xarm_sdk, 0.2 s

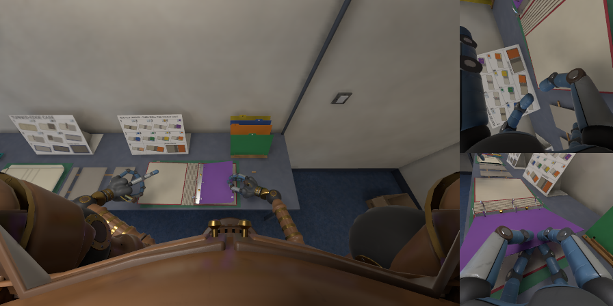R 435 -8 62, 46 82 -35, 60 -57 -56, 16, tips 0 -20 177, 17 -2 177, 1 16 178, -14 -1 178. L 406 507 166, 65 -30 -70, -74 -44 -51, 24, tips 0 22 162, 143 0 160, 0 -22 163, -146 0 158. Base. Head 0 60. Camera 98 1 1011, 50 0 -87, 0 -100 0
right.set_servo_cartesian([434.6, -7.7, 61.6, -122.2, -48.9, -3.7])
right.set_gripper_position(72)
right.move_thumb(0.0, -20.5, 177.3)
right.move_index(17.3, -1.7, 177.0)
right.move_middle(1.4, 15.6, 178.2)
right.move_ring(-13.8, -0.9, 177.9)
left.set_servo_cartesian([406.2, 507.5, 166.2, -144.0, -30.3, -79.7])
left.set_gripper_position(103)
left.move_thumb(0.0, 21.7, 162.5)
left.move_index(143.3, 0.1, 160.0)
left.move_middle(-0.1, -21.6, 163.0)
left.move_ring(-145.9, 0.2, 157.5)
base.move(0.0, 0.0, 0.0)
head.move(-0.1, 60.2)

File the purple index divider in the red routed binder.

right.set_servo_cartesian([434.6, -11.5, 48.0, -132.0, -45.6, 3.5])
right.set_gripper_position(132)
right.move_thumb(0.0, -27.8, 178.2)
right.move_index(25.3, -0.2, 178.1)
right.move_middle(0.3, 24.7, 178.3)
right.move_ring(-29.2, -0.3, 177.5)
left.set_servo_cartesian([406.1, 507.5, 166.3, -144.0, -30.3, -79.7])
left.set_gripper_position(104)
left.move_index(146.6, 0.1, 156.8)
left.move_middle(-0.1, -21.1, 162.3)
left.move_ring(-145.8, 0.2, 157.6)
base.move(0.0, -0.1, 0.0)
